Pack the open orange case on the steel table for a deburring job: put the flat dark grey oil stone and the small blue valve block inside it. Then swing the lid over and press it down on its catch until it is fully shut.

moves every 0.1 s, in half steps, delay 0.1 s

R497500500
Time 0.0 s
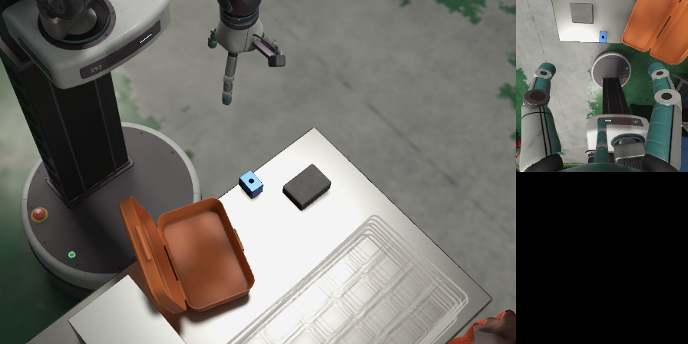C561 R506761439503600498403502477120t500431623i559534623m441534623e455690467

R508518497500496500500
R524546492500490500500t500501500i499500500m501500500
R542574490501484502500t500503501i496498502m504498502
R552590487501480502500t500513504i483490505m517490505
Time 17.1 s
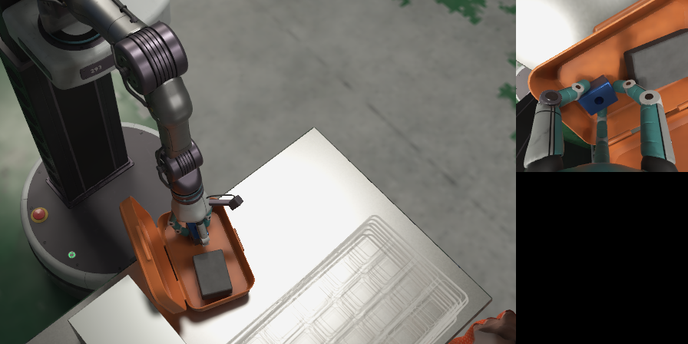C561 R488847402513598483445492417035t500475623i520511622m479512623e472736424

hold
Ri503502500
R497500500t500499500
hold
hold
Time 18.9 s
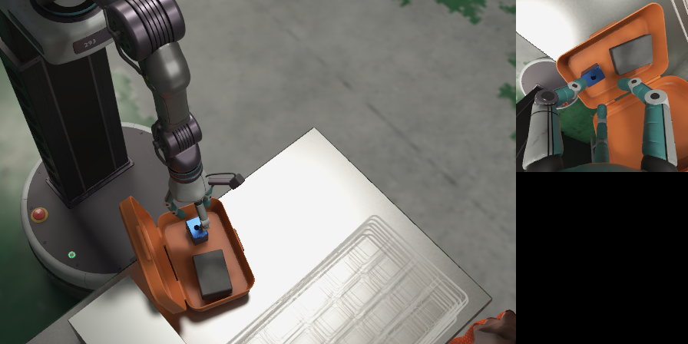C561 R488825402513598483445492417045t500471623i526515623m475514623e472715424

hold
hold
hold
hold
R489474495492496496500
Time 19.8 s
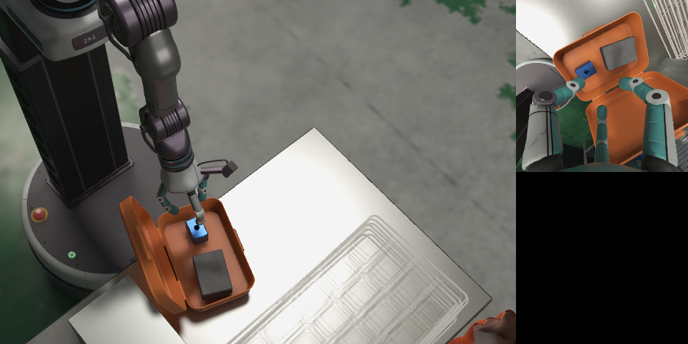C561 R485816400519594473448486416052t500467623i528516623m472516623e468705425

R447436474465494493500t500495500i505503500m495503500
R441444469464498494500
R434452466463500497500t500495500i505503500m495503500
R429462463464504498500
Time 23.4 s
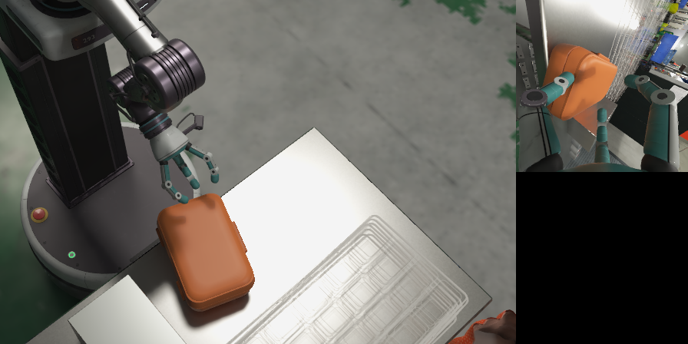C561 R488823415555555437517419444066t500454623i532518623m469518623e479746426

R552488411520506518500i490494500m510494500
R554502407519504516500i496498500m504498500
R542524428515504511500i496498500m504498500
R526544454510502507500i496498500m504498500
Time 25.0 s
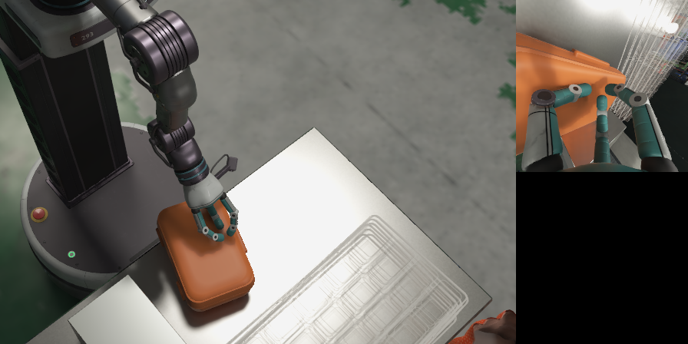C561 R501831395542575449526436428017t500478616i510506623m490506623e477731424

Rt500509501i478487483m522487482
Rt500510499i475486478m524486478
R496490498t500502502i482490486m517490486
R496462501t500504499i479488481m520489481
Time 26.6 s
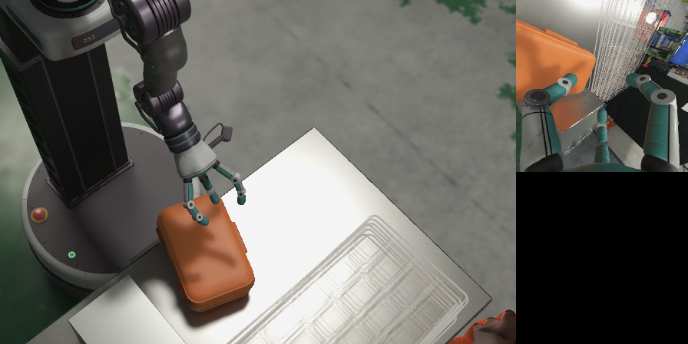C561 R498804397546568443522429433075t500455624i538522624m462522624e474708427

Ri514508499
Rt500493499
hold
Rt500499500
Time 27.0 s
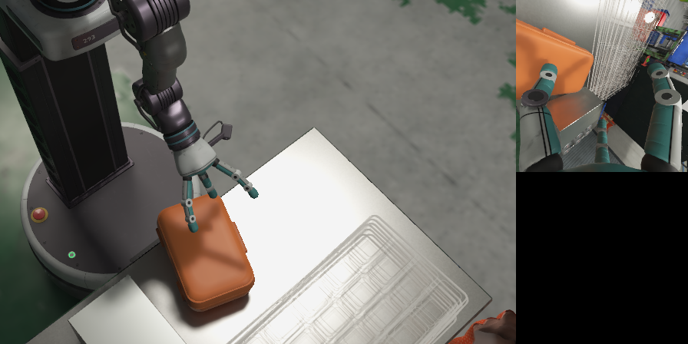C561 R498803396546568443522429433120t500432623i559534623m441534623e473708428

Rt500501500
hold
hold
hold
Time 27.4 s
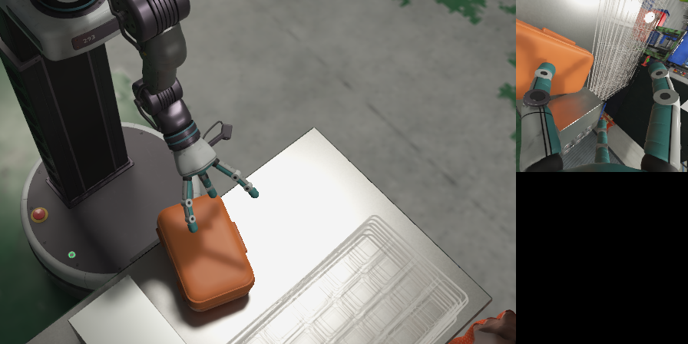C561 R498803396546568443522429433120t500431623i560534623m441534623e473708428

hold
hold
hold
hold
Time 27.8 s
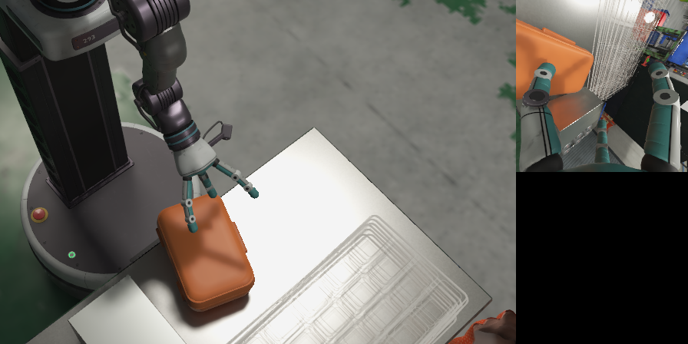C561 R498803396546568443522429433120t500431623i560534623m441534623e473708428

done
